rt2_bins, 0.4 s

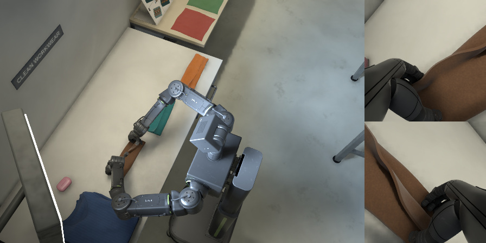R 529 -98 829, -29 0 -96, 96 0 -29, 45, tips 13 10 104, 18 68 106, 3 68 105, -10 68 102, -23 70 92. L 553 112 829, -30 0 -95, -95 0 30, 45, tips 13 -10 105, 18 -68 106, 3 -67 105, -10 -68 102, -23 -70 92. Base. Camera -8 613 2641, 17 -46 -87, -92 -39 3

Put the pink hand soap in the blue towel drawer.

0 129 128 130 129 127 128 110 128 128 128 128 128 128 128 128 128 128 128 128 128 128 128 131 128 130 128 125 128 112 128 128 128 128 128 128 128 128 128 128 128 128 128 128 128 128 128 128
